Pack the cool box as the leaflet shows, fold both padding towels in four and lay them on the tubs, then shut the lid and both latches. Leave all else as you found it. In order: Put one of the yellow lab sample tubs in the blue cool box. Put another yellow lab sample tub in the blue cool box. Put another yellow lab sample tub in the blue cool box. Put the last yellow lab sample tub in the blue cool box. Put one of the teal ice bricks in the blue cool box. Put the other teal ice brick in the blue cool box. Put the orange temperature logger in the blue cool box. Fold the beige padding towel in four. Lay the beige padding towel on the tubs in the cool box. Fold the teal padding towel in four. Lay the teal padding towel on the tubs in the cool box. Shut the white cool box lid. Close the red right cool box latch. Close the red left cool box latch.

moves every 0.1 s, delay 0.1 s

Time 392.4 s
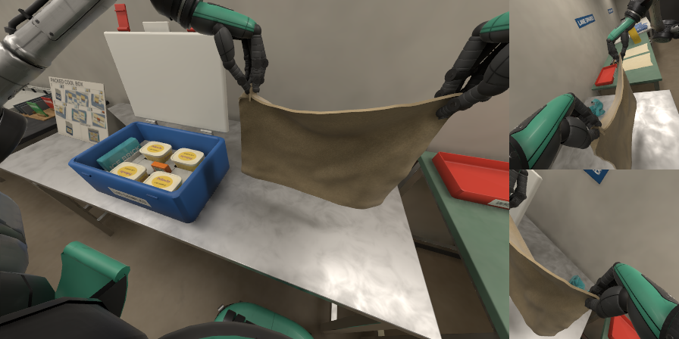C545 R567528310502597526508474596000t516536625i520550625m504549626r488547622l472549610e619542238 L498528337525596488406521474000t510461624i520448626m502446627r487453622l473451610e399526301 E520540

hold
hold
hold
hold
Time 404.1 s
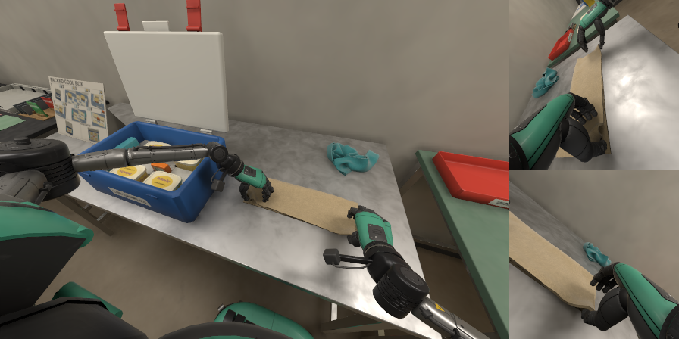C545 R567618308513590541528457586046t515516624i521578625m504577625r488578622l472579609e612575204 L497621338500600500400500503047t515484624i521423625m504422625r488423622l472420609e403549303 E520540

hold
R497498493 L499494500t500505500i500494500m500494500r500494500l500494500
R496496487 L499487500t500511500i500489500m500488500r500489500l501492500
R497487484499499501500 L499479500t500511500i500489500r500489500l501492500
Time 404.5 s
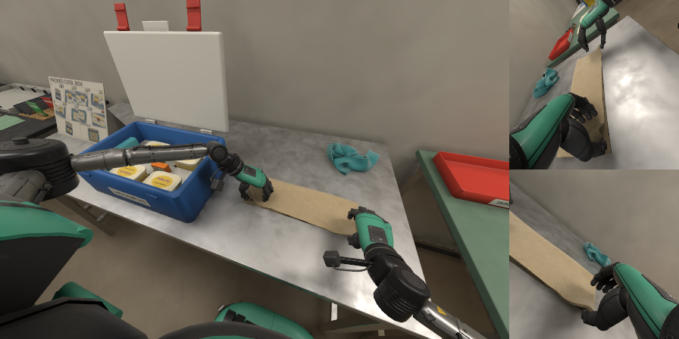C545 R566618306513590541527457586046t515516624i521578625m504577625r488578622l472580609e612575204 L496620337500600500400500503052t515486624i521420625m504420625r487419621l472416609e402548302 E520540

R501478487498497501500 L501475499
R506470493497496501500 L506474501500503500500
R511469499497495501500 L512476501500506500500l500498499e508493508
R510476502 L519480501500507500500
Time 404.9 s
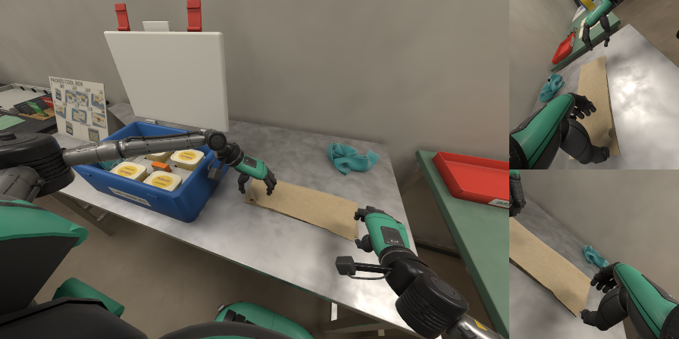C545 R567608302510591539524459588047t515516624i521578625m504577625r488578622l472580609e616568201 L498610338500600500400500505070t515495624i521411625m504411625r487410621l473410609e402546303 E520540

R506488502499498500500 L521485500500506500500
L515491500500504500500l499497499
R500499500
hold
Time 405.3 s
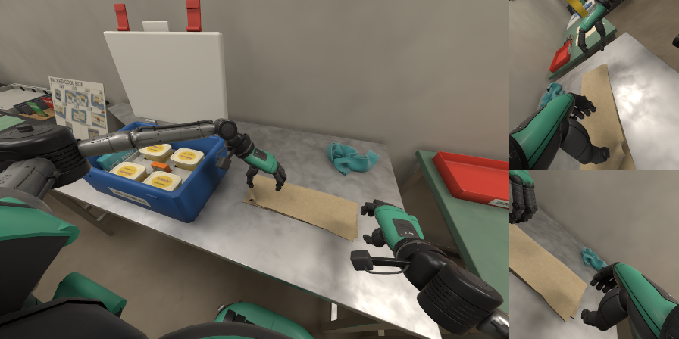C545 R569604303509592538522461589047t515516624i521578625m504577625r488578622l472580609e619562200 L505605338500600500401500513070t515496624i521411625m504411625r487410621l473411609e407545307 E520540

hold
hold
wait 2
L500501499
hold
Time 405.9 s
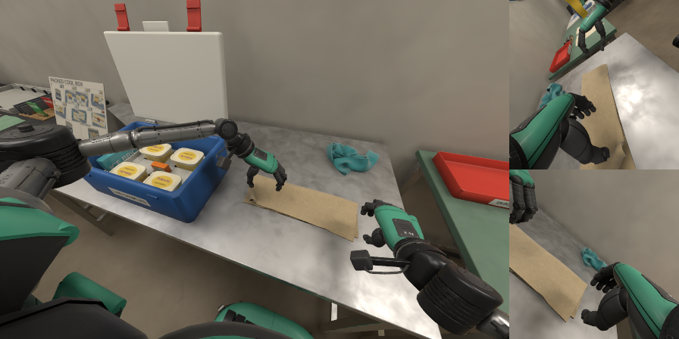C545 R569604303509592538522461589047t515516624i521578625m504577625r488578622l472580609e619562200 L505605338500600500401500513070t515496624i521411625m504411625r487410621l473411609e407545307 E520540

hold
hold
R504497505499499500500 L504500500500501500500
R509494511498498500500 L509500500500503500500
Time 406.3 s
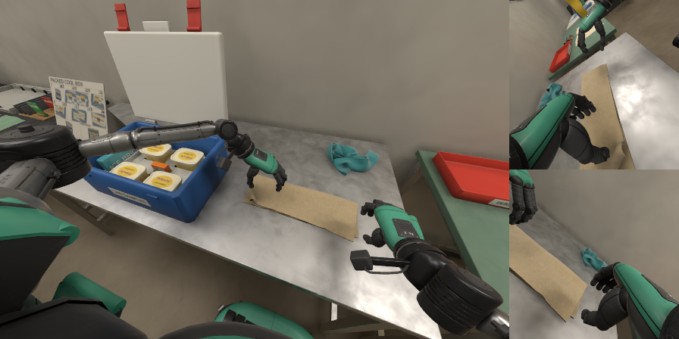C545 R569604303509592538522461589047t515516624i521578625m504577625r488578622l472580609e619562200 L505605338500600500401500513070t515496624i521411625m504411625r487410621l473411609e407545307 E520540

R516490517496497501500 L516500499500504500500
R520486521495496501500 L520500499500505500500
R522482522494495501500 L522500499500505500500
R522480521495495501500 L522500499500506500500
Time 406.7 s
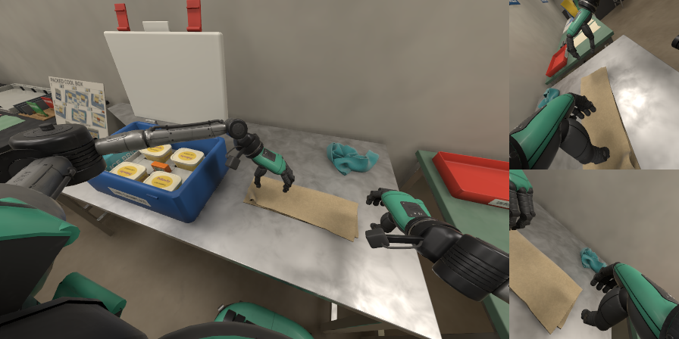C545 R576600310507594533518467592047t515516624i521578625m504577625r488578622l472580609e620559203 L511605337500600500402500519070t515496624i521411625m504411625r487410621l473411609e412546310 E520540

R521478519495496501500e505487510 L522500498500506500500
R520477518495496501500 L521501497500506500500
R520475516496497501500 L521503497500505500500e520500508
R520474514496498501500 L521505498500505500500
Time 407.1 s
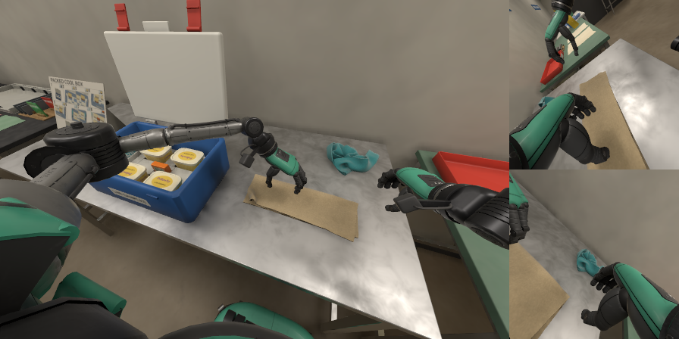C545 R584591318504597526512474596047t515516624i521578625m504577625r488578622l472580609e622554207 L520606337500600500404500527070t515496624i521411625m504411625r487410621l473411609e421548314 E520540

R520473512496498501500 L521507498500504500500
R519471511497498500500 L520510497500504500500
R518470509497498500500 L518513498501503500500
R517470507497498500500 L516514499501503500500
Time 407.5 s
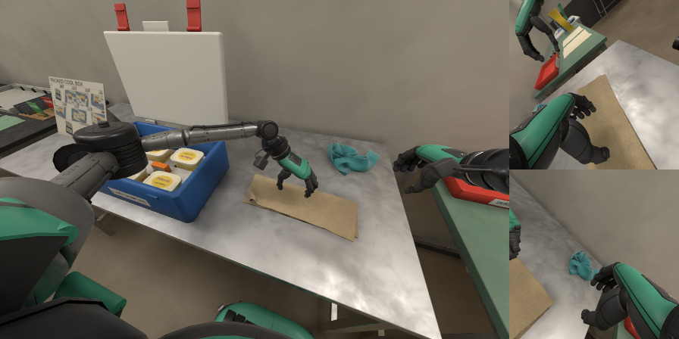C545 R592579322502598521510479597047t515516624i521578625m504577625r488578622l472580609e623552211 L529609336499600499406500533070t515496624i521411625m504411625r487410621l473411609e429549316 E520540

R513475505497499500500 L513512499500503500500
R509481503498499500500 L510509499
R505489501 L505504499500501499500
hold
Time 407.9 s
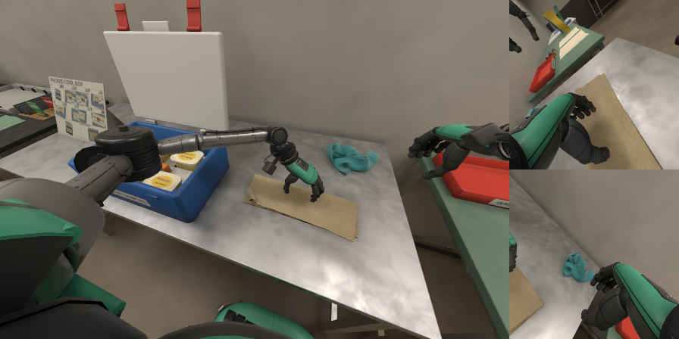C545 R597570324501598517508483598047t515516624i521578625m504577625r488578622l472580609e623550215 L534614335499600499407499536070t515496624i521411625m504411625r487410621l473411609e436552317 E520540

hold
L500500500
L500501500
L499505500
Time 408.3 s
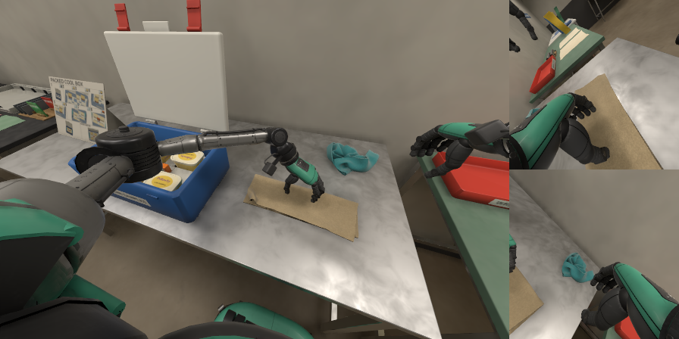C545 R597570324502598517508483598047t515516624i521578625m504577625r488578622l472580609e623550215 L534614335500600499407500536070t515496624i521411625m504411625r487410621l473411609e436553317 E520540

L498510501500501499500
L498513501
L499511500500500499500
L500507499500500499500
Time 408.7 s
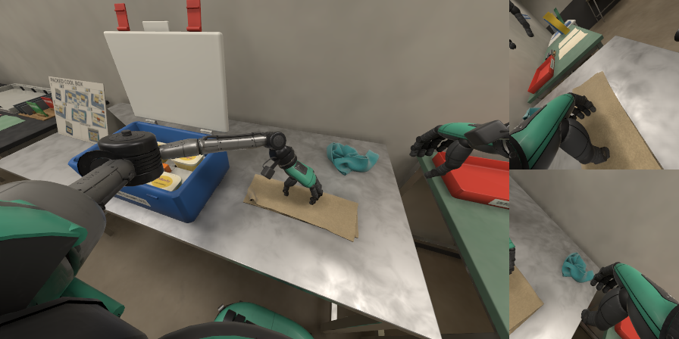C545 R597570324502598517508483598047t515516624i521578625m504577625r488578622l472580609e623550215 L534618336501600499407501537070t515496624i521411625m504411625r487410621l473411609e436554316 E520540

hold
hold
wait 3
L499501500
L499502500
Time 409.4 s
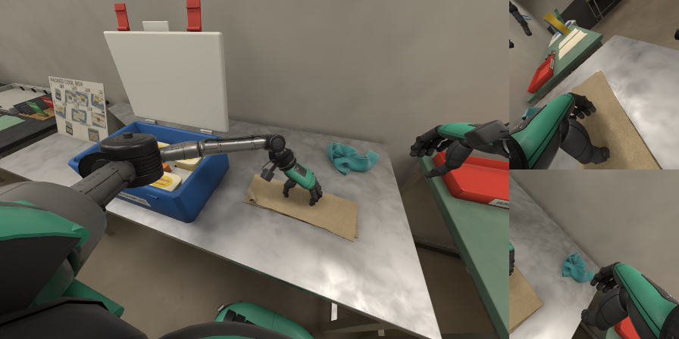C545 R597570324502598517508483598047t515516624i521578625m504577625r488578622l472580609e623550215 L534619335502600499407502537070t515496624i521411625m504411625r487410621l473411609e436555316 E520540

L499504500
L500505500
L500505500
L501506499
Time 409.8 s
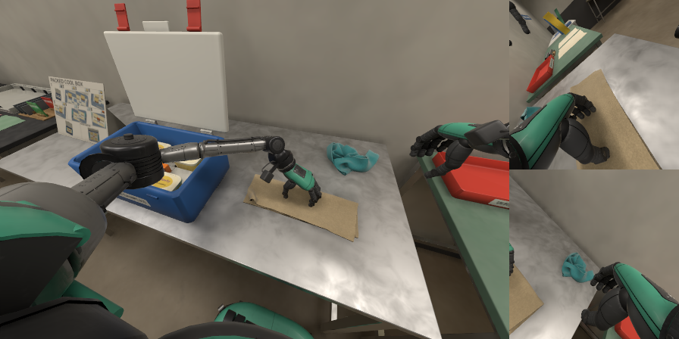C545 R597570324502598517508483598047t515516624i521578625m504577625r488578622l472580609e623550215 L534621336502600499407502537070t515496624i521411625m504411625r487410621l473411609e436556316 E520540

L501506499
L500506499
L500505500
L500499500m500499501
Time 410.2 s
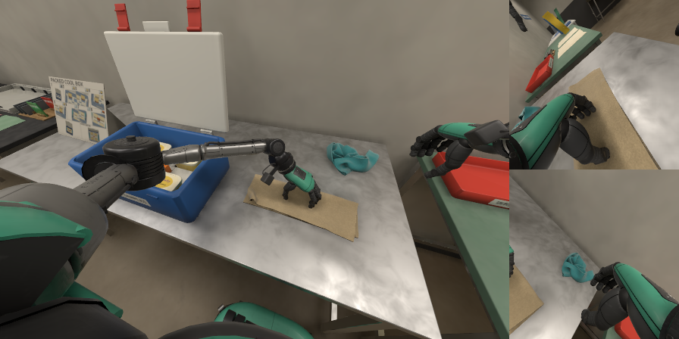C545 R597570324502598517508483598047t515516624i521578625m504577625r488578622l472580609e623550215 L534623336502600499407502537070t515496624i521411625m504411625r487410621l473411609e437557316 E520540

hold
Li500500501
hold
Lt500499501m499499500
hold
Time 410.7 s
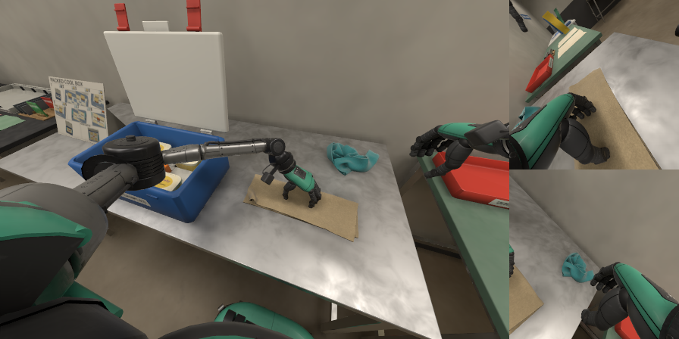C545 R597570324502598517508483598047t515516624i521578625m504577625r488578622l472580609e623550215 L534622335501600499407502537071t515496624i521411626m504411626r487410621l473410609e437557316 E520540

L500501500
L500502500t500498500i500498500m500501500r500503500l500501500
L500503500t500494500i500501500m500502500r500504500l500502500
L500503500t500488500i500504500m500503500
L500503500t501486500i500505500m500504500l499499499
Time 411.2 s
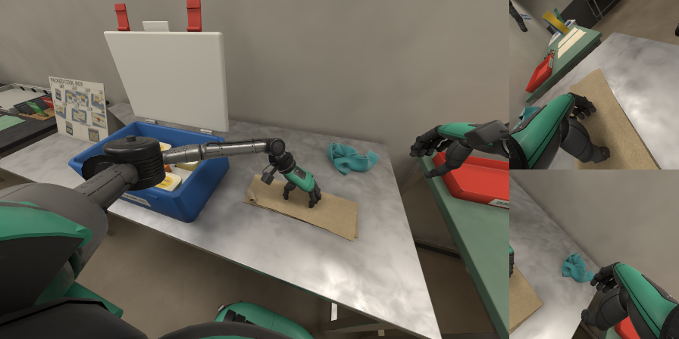C545 R597570324502598517508483598047t515516624i521578625m504577625r488578622l472580609e623550215 L534622336502600499407502537069t515495625i521411626m504411625r487413621l474414610e437557316 E520540

L500504500t501489500r500502500l499499499
Lt501495499i500504499m500504499r500505500l499501499
Lt500498499m500504499r500506500l499502499
Lm500504500r500506500l499502498
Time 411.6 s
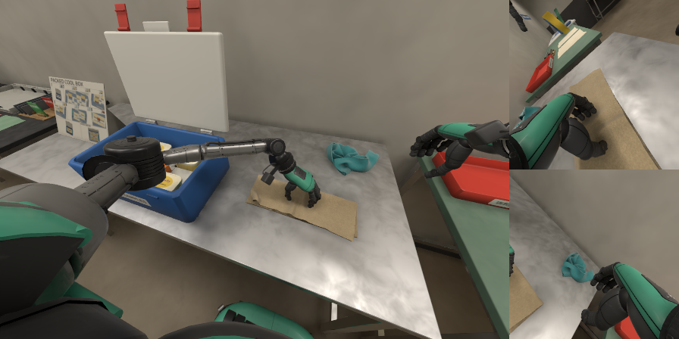C545 R597570324502598517508483598047t515516624i521578625m504577625r488578622l472580609e623550215 L534623336502600500407502537055t515485625i521415626m504415625r487416621l474418611e437557316 E520540

Lt500499500i500502500m500504501r500505500l499502498
Ll499502499
Lt500500501r500503500
Lm500502500
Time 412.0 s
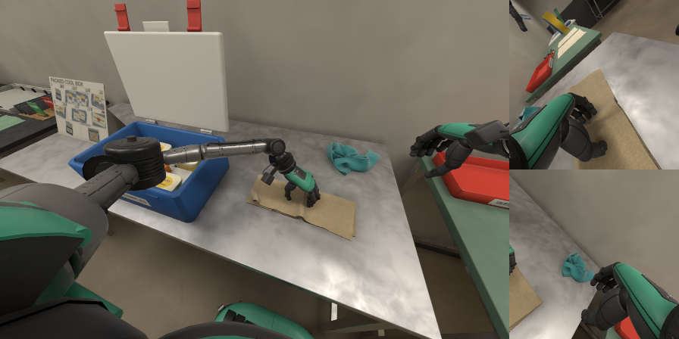C545 R597570324502598517508483598047t515516624i521578625m504577625r488578622l472580609e623550215 L534623336502600500407502537052t515486624i521418625m504419625r487423622l472422609e437557316 E520540

Lt500497500i500502500m500503500l500501500
Lt500492499i500505500m500504499r500501500
Lt501489498i500506500m500504499r500501500l500501500
Lt501489499i500506500m500504500r500502500l500502500
Lt501491499i500505500m500504500r500503500l500503500
Lt500494499i500505499m500505500r500504500l500504500
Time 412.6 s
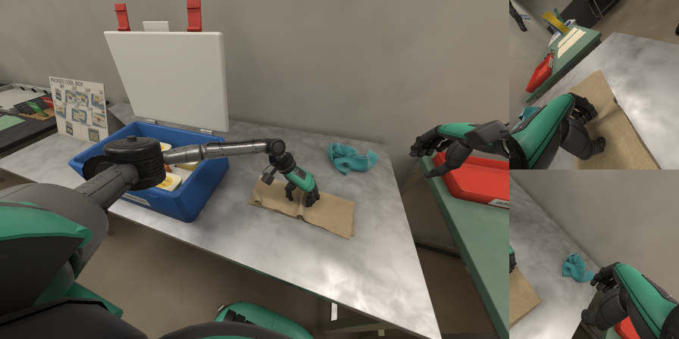C545 R597570324502598517508483598047t515516624i521578625m504577625r488578622l472580609e623550215 L534623336502600500407502537040t515478623i521423625m504423625r488425622l472423609e437557316 E520540

Lt500494500i500505500m500505500r500504500l500504500
Lt500495500i500505500m500504500r500504500l500504500
L499504500t500496500i500504500m500503500
Lt500496499i500505499m500504500r500504500l501504500
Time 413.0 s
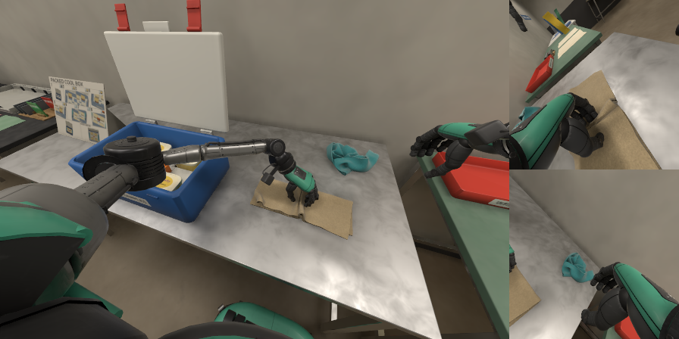C545 R597570324502598517508483598047t515516624i521578625m504577625r488578622l472580609e623550215 L534623336502600499407502537029t516471623i521427625m504428625r488430621l472428609e437557316 E520540

Lt500496499i500505499m500504500
L499503500m500504500r500503500l500503500
L499503500t500496500i500504500r500502500l500502500
L499504500l500502500
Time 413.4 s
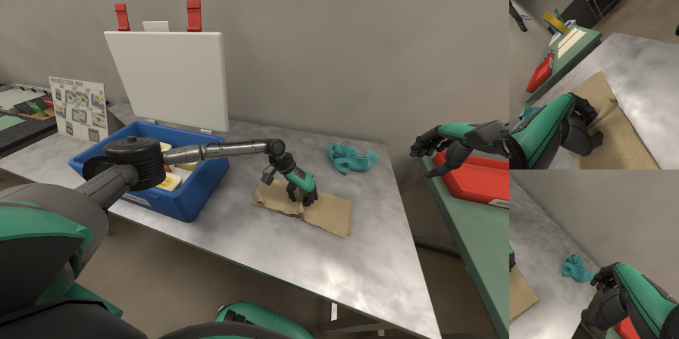C545 R597570324502598517508483598047t515516624i521578625m504577625r488578622l472580609e623550215 L534623336502600499407502537022t515469623i521431624m504432625r488434621l472432609e437558316 E520540

Lt501496499i500504500m500503500r500502500
Lt501495499r500502500l500502500
Li500505500m500504500r500502500l500502500
Li500504499r500502500l500502500
Lt500495499i500504499r500502500l500502500
Lt500494499i500504499m500503499r500502500l500502500
L498503500
Li500504499
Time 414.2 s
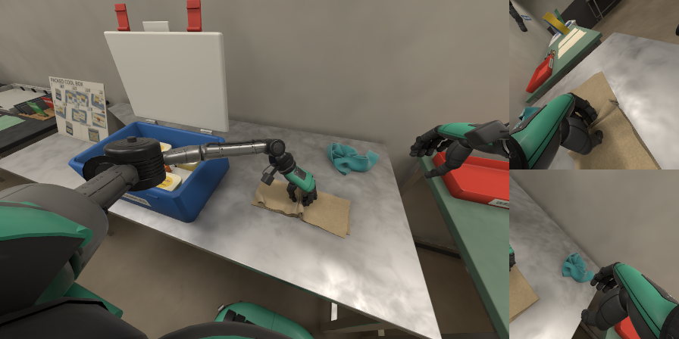C545 R597570324502598517508483598047t515516624i521578625m504577625r488578622l472580609e623550215 L534623336502600499407502537018t515467623i521434625m504435625r488438622l472436609e437558316 E520540

L499504500m500503499r500501500l500501500
Lt501494498
Lm500503500
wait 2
Lt501490497i500506499m500504499r500501500
L499503500t502482494i500511498m501506498
L499502500t502480493i500512497m501507498
Lt502481493r500501500l500501500
